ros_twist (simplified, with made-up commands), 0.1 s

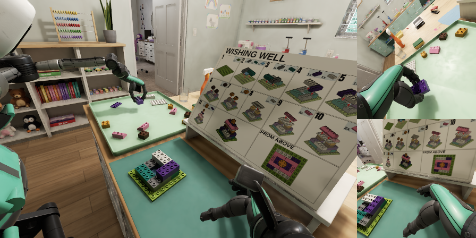R 463 -292 64, 0 70 -72, 100 0 0, 96, tips 15 -12 123, 21 106 124, 4 106 125, -13 107 122, -28 104 102. L 636 327 70, 0 0 -100, -99 13 0, 26, tips 15 -25 124, 23 -65 126, 7 -66 125, -10 -43 56, -22 -42 51. Camera 222 -382 393, 63 62 -48, 72 -70 4

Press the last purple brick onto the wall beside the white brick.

right_twist: {linear: {x: 0.000, y: 0.000, z: 0.000}, angular: {x: 0.00, y: 0.00, z: 0.00}}
right_gripper: {position: 0.096}
right_thumb: {thumb_x: 0.000, thumb_y: 0.000, thumb_z: 0.000}
right_index: {index_x: 0.000, index_y: 0.000, index_z: 0.000}
right_middle: {middle_x: 0.000, middle_y: 0.000, middle_z: 0.000}
right_ring: {ring_x: 0.000, ring_y: 0.000, ring_z: 0.000}
right_little: {little_x: 0.000, little_y: 0.000, little_z: 0.000}
left_twist: {linear: {x: -0.075, y: -0.123, z: 0.022}, angular: {x: 0.00, y: -0.01, z: 0.58}}
left_gripper: {position: 0.011}
left_thumb: {thumb_x: 0.000, thumb_y: 0.000, thumb_z: 0.000}
left_index: {index_x: 0.000, index_y: 0.000, index_z: 0.000}
left_middle: {middle_x: 0.000, middle_y: 0.000, middle_z: 0.000}
left_ring: {ring_x: 0.000, ring_y: 0.000, ring_z: 0.000}
left_little: {little_x: 0.000, little_y: 0.000, little_z: 0.000}
